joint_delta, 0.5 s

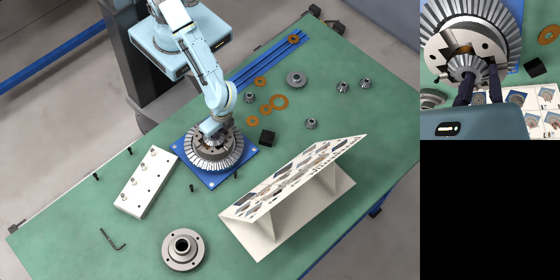R joints 37 36 25 95 -35 62 -23, 561 -188 99, 0 0 -100, 0 100 0, 26. Torso joints 487. Base. Camera 1175 -712 1453, -39 30 -87, 66 75 -4

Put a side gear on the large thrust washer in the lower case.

R498505496504499487508490
